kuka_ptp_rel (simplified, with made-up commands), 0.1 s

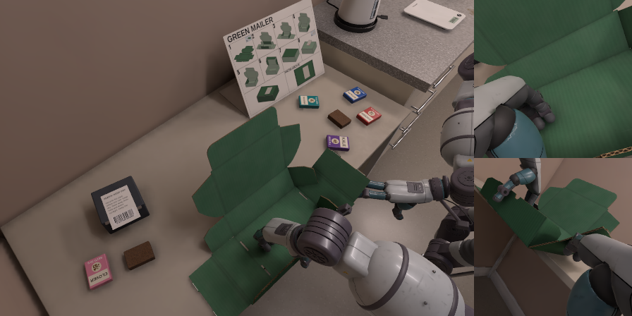R joints 52 8 -109 107 -27 -76 88, 350 303 790, 38 24 -89, 74 50 45, 119, tips 21 -44 130, 29 159 131, 6 161 131. L joints -3 37 26 104 43 -81 -5, 445 606 834, -23 -4 -97, -97 -11 23, 84, tips 22 -5 153, 29 -109 154, 6 -109 154. Torso joints 554. Base. Camera 352 897 1628, 40 -43 -81, -72 -69 0

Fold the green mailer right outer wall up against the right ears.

R: PTP_REL {A1 0.02, A2 -0.46, A3 0.84, A4 0.61, A5 1.58, A6 -1.20, A7 -1.23}
R: SET_thumb({thumb_x 0.0, thumb_y 3.5, thumb_z 3.5})
R: SET_index({index_x 0.1, index_y -4.1, index_z 3.9})
R: SET_middle({middle_x 0.0, middle_y -3.6, middle_z 3.5})
L: GRIP(84.0)
